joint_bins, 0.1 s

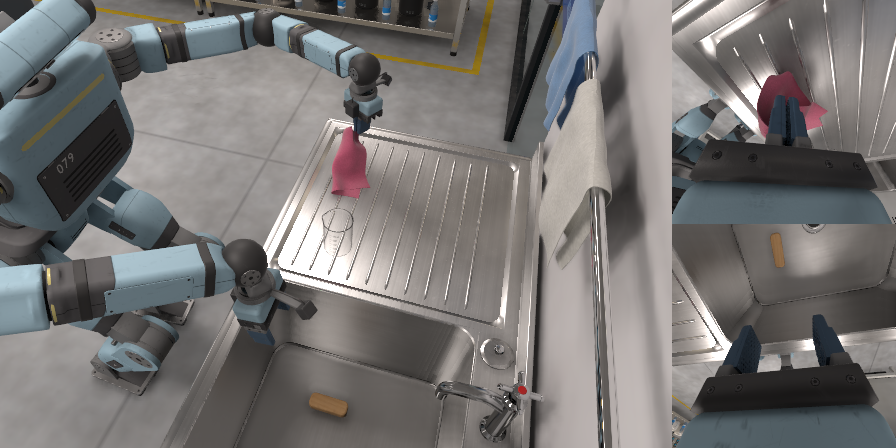R joints 119 35 -125 86 -72 67 43, 702 -270 1025, 17 0 -98, 0 -100 0, 65. L joints 87 44 -79 78 86 -98 -89, 706 360 997, 0 0 -100, 84 -55 0, 2. Torso joints 217. Camera 944 -663 1831, -19 62 -76, 96 29 0

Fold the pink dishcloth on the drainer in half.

128 128 128 128 128 128 128 176 129 128 129 130 129 126 130 0 128
